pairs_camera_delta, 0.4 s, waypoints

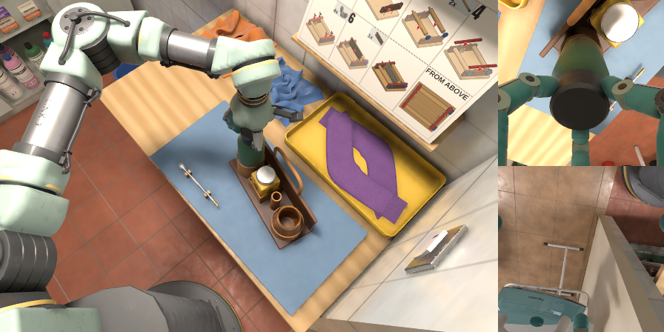R 210 614 393, 0 40 92, -36 -85 37, 142, tips 0 -82 147, 71 41 147, -71 41 147. L 8 -77 754, 0 38 93, 22 90 -37, 44, tips 0 28 144, 25 -16 145, -28 -16 145. Base. Camera 891, 0 -40 -92

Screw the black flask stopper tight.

R: position x=+1 y=-1 z=+1 rotation rx=+0.0 ry=-0.1 rz=+0.0 | L: position x=+1 y=+9 z=+7 rotation rx=+0.4 ry=+9.8 rz=+26.6 grip=-15 thumb thumb_x=+0 thumb_y=-28 thumb_z=-14 index index_x=-35 index_y=+22 index_z=-23 middle middle_x=+37 middle_y=+22 middle_z=-24 | base forward=+0 left=+0 turn_left=+0.0
